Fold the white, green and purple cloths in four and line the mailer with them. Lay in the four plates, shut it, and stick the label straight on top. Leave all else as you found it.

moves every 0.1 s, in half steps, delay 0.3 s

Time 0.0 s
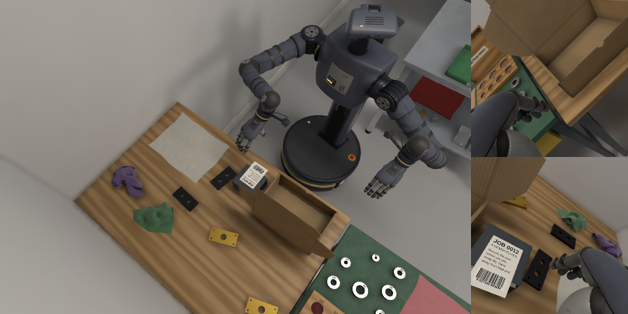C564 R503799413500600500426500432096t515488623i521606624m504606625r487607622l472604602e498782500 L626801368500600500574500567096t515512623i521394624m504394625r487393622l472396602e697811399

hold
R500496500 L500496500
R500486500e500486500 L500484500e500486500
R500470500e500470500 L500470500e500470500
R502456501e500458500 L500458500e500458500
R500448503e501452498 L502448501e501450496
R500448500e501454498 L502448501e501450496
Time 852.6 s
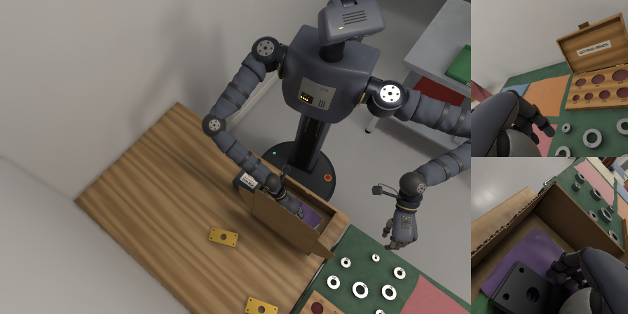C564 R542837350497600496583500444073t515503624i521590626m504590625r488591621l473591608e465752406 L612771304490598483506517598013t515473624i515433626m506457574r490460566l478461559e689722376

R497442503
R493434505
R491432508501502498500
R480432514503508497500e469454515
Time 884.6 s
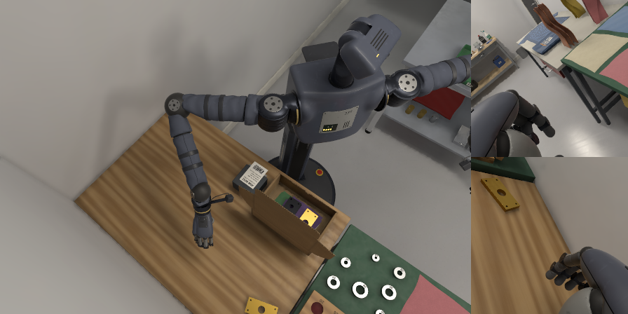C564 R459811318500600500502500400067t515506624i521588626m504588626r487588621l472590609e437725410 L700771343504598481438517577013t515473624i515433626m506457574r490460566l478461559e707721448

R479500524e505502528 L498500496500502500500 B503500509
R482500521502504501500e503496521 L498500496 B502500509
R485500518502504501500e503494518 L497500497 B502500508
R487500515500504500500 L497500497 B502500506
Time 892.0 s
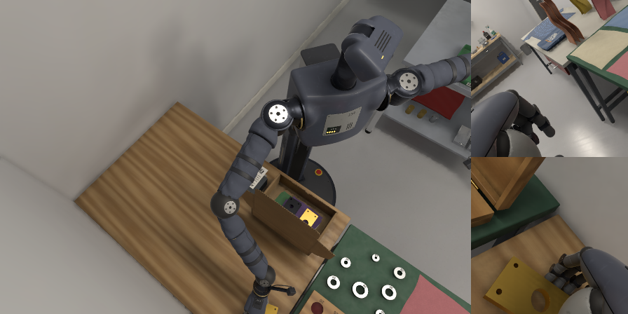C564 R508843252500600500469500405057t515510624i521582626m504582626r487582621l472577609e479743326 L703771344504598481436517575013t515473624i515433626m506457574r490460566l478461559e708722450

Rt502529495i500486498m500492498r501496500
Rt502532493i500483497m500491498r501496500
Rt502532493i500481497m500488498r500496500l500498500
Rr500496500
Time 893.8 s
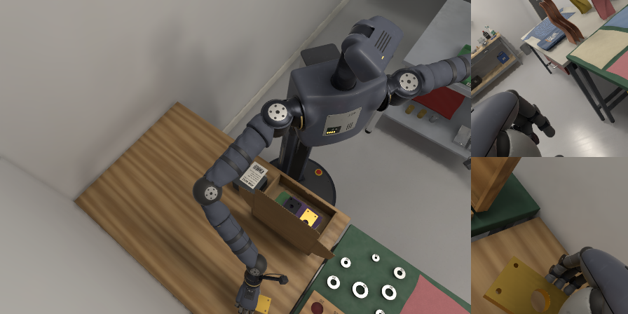C564 R498828261500600500474500404052t516513624i521580625m503580626r487579621l472576609e463733337 L703771344504598481436517575013t515473624i515433626m506457574r490460566l478461559e708722450

R452486554500490500500
R456484552501492498500
R460482550501492498500
R462482549500494500500t500533492i500482497m501489497
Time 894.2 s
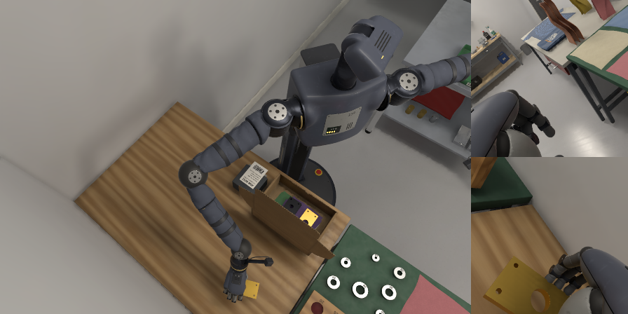C564 R487825273499600499481499402052t516513624i521580625m503579626r487579621l472576609e451730350 L703771344504598481436517575013t515473624i515433626m506457574r490460566l478461559e708722450

R464484546500494500500
R464486548500494500500
R464486548500494500500
R466484550500494500500
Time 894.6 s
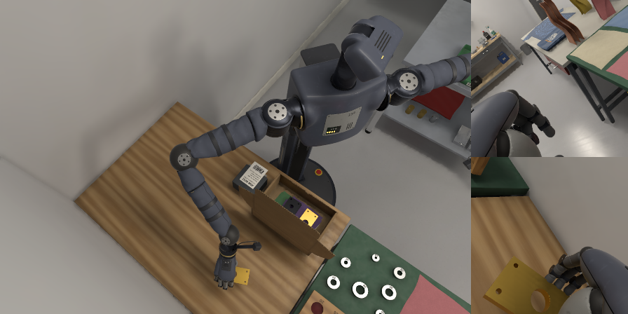C564 R478822284500600499486499401052t515513624i521580625m504580625r487580621l472576609e444728364 L703771344504598481436517575013t515473624i515433626m506457574r490460566l478461559e708722450

R466484550501494498500e483494570
R467486551501494498500e488498571
R469486549500494500500
R467486551500494500500
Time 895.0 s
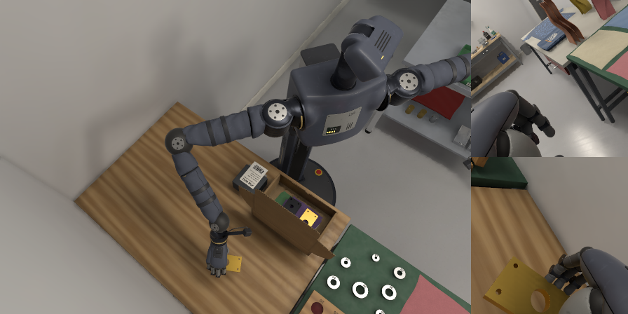C564 R471818295500600499491499400052t515513624i521580625m504580625r487580621l472576609e440726378 L703771344504598481436517575013t515473624i515433626m506457574r490460566l478461559e708722450

R469486552500494500500
R468486554500494500500
R469486555500494500500
R469488555500494500500
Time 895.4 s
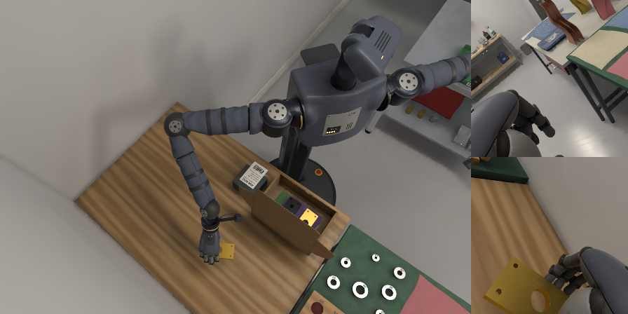C564 R464816306500600499495499400052t515513624i521580625m504580625r487580621l472576609e438723392 L703771344504598481436517575013t515473624i515433626m506457574r490460566l478461559e708722450

R475490552501494498500
R482492537
R489494522
R494496510e502500513
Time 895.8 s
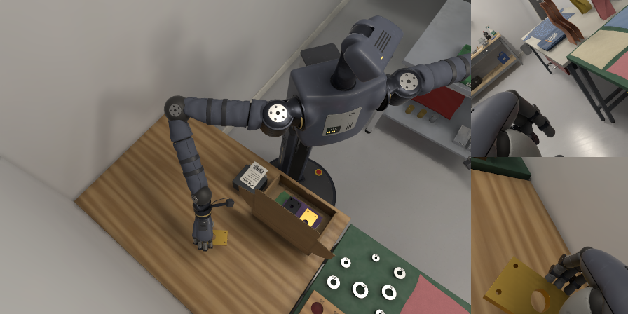C564 R458813318500600499500499400052t515513624i521580625m504580625r487580621l472576609e439717403 L703771345504598481436517575013t515473624i515433626m506457574r490460566l478461559e708722450

Re501504508
hold
hold
hold
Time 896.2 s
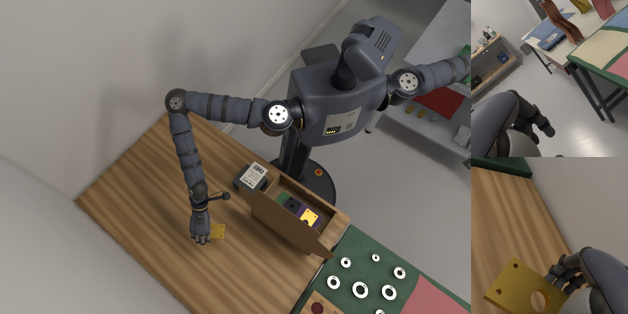C564 R456813321500600499500499400052t515513624i521580625m504580625r487580621l472576609e440716407 L703771344504598481436517575013t515473624i515433626m506457574r490460566l478461559e708722450

hold
R501500498
R503500497500498500500 B500500499
L498500499 B500500498
R503498500 L498500496 B500500497
R504498498 L498500496500502500500 B500500495
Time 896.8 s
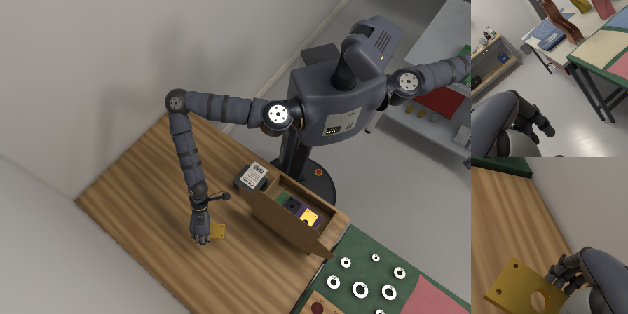C564 R456813320500600500501500400052t515513624i521580625m504580625r487580621l472576609e440716406 L703771344504598481436517575013t515473624i515433626m506457574r490460566l478461559e708722450

R505498494 L498500496 B499500494
R506498492500498500500 L497500495 B499500493
R508498491 B499500493
R511500491500498500500 L497500497 B500500492
